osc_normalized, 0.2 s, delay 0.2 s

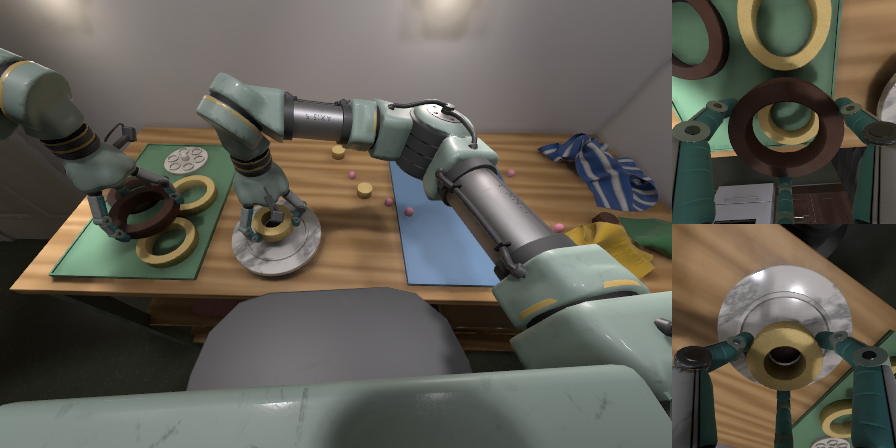R 414 114 94, 0 0 -100, 9 100 0, 78, tips 0 -46 146, 41 24 147, -41 23 146. L 441 381 117, 0 0 -100, 35 -94 0, 118, tips 0 69 148, 57 -31 148, -59 -31 148. Base. Camera 99 -1 510, 58 -3 -81, -5 -100 0

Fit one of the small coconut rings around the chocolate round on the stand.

[0.000, 0.001, -0.032, 0.000, 0.000, 0.000, 0.13, 0.000, 0.000, 0.000, 0.000, 0.000, 0.000, 0.000, 0.000, 0.000, 0.000, 0.000, 0.000, 0.000, 0.000, 0.000, -0.45, 0.000, 0.000, 0.000, 0.000, 0.000, 0.000, 0.000, 0.000, 0.000, 0.000, 0.000, 0.000]
